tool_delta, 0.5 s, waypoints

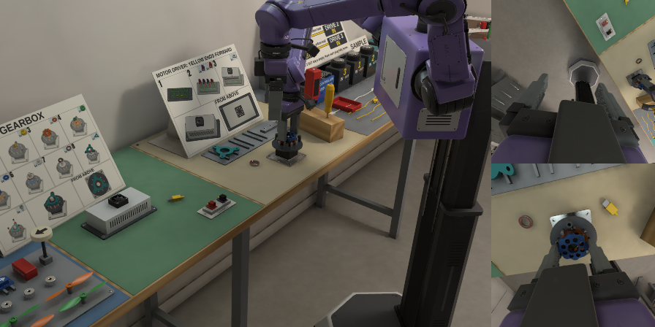R 155 806 1687, 0 100 0, 63 -1 78, 58. L 73 521 1237, 0 100 0, -4 0 100, 94. Base. Camera 895, 1 48 88, 100 -2 0

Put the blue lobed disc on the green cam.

R500499506500500500490 L500500500 B500500500
